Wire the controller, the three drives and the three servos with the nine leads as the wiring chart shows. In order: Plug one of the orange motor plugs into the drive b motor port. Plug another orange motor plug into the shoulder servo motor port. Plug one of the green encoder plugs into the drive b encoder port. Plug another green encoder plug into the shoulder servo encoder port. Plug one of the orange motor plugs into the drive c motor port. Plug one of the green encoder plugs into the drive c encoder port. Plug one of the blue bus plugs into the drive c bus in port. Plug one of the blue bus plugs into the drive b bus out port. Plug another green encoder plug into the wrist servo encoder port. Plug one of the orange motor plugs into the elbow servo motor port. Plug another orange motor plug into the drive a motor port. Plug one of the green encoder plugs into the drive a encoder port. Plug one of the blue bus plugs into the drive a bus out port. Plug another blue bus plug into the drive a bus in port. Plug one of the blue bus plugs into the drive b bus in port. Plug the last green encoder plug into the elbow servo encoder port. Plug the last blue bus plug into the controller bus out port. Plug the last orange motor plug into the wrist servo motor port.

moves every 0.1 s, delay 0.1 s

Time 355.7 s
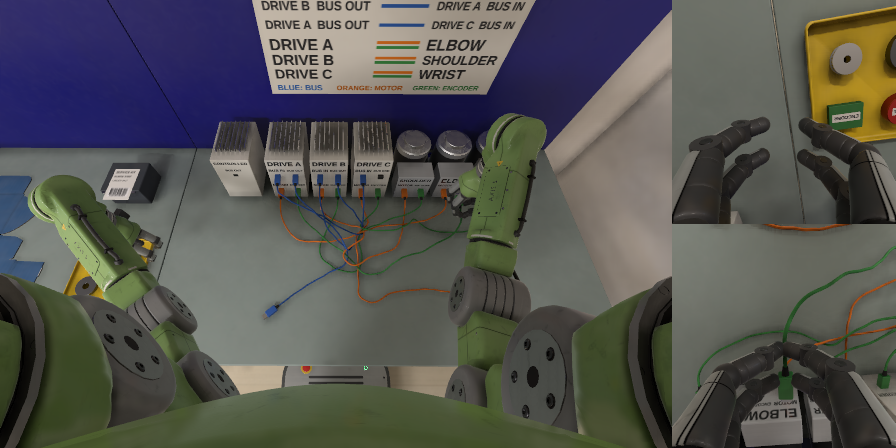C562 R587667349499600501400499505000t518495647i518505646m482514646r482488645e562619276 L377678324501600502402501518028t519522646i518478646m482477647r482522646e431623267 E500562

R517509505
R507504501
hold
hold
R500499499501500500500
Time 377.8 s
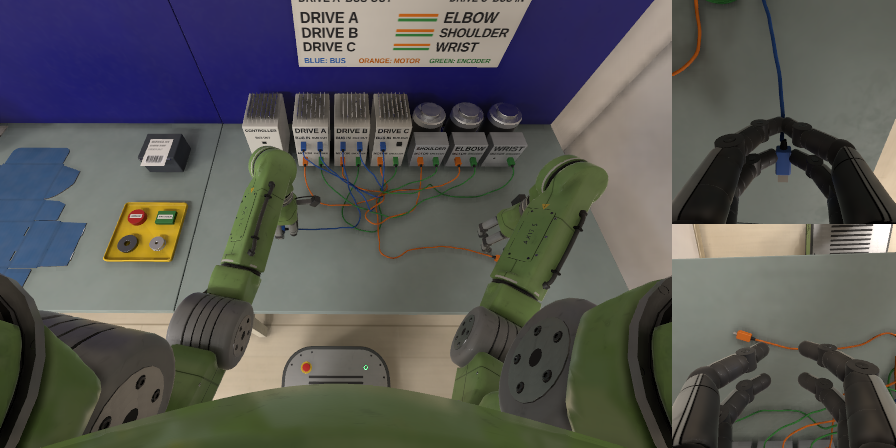C562 R600665325500600502400500500028t518478647i518522647m482522647r482478647e560619260 L469679341498600500507500400000t519503646i518494648m482487646r482513646e456616266 E500562

B537507500
L500497494 B526505500
B513503500
hold
hold
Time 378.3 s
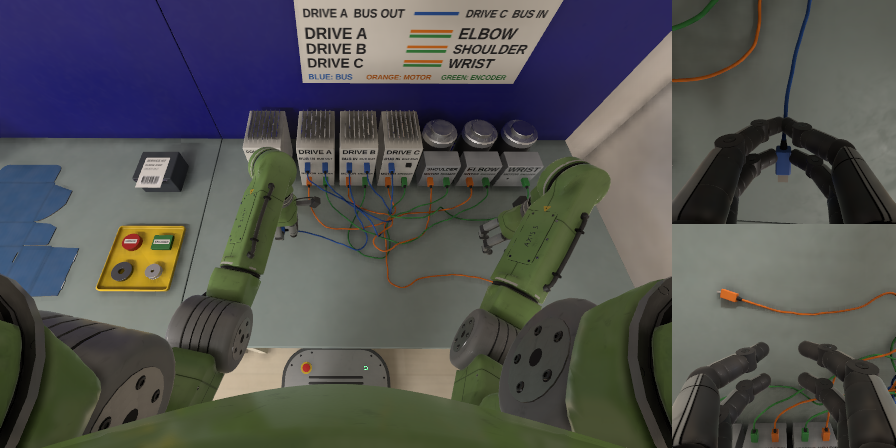C563 R601665322500600502400500500028t518478647i518522647m482522647r482478647e560619256 L470679339498600499507499400000t519503646i518494648m482487646r482513646e457616262 E500562

hold
hold
hold
hold
hold
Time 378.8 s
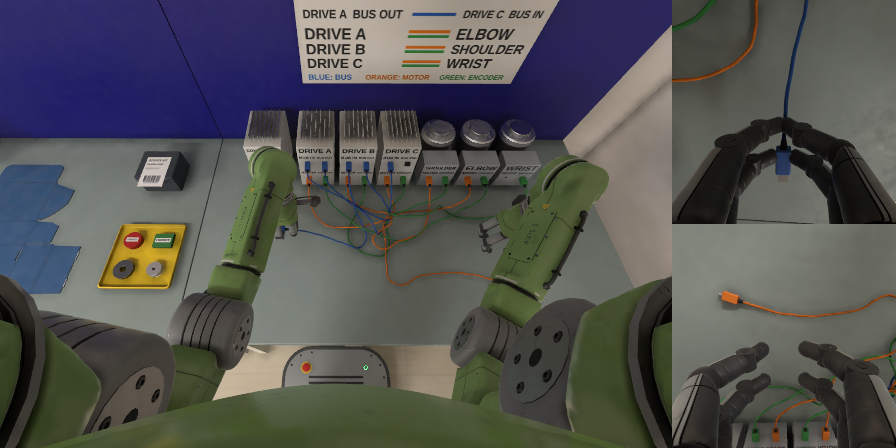C562 R601665324500600502400500500028t518478647i518522647m482522647r482478647e560619260 L469679341498600500507500400000t519503646i518494648m482487646r482513646e456616266 E500562

hold
hold
hold
hold
hold
